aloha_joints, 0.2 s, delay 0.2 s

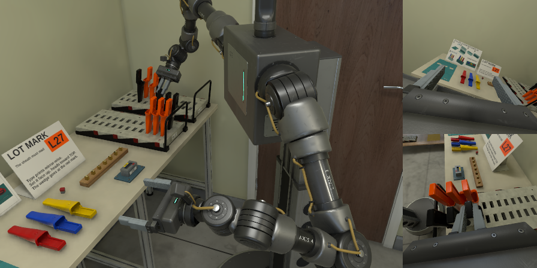R joints -31 118 -58 99 49 32 -116, 343 -582 234, 51 52 -68, 81 -55 19, 15. L joints -13 37 29 133 -45 -4 -111, 468 337 336, 84 -53 -7, -52 -84 16, 110. Torso joints 838. Base. Camera 419 1010 871, -14 -86 -49, -98 18 -4
[-0.234, 0.651, 0.505, 2.321, -0.790, -0.077, -1.937, 1.00, -0.544, 2.054, -1.005, 1.732, 0.863, 0.559, -2.019, 0.13, 0.838, 0.000, 0.000, 0.000]

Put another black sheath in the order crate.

[-0.233, 0.651, 0.504, 2.320, -0.790, -0.077, -1.937, 1.00, -0.564, 2.025, -0.971, 1.711, 0.841, 0.552, -2.034, 0.09, 0.838, 0.000, 0.000, 0.000]
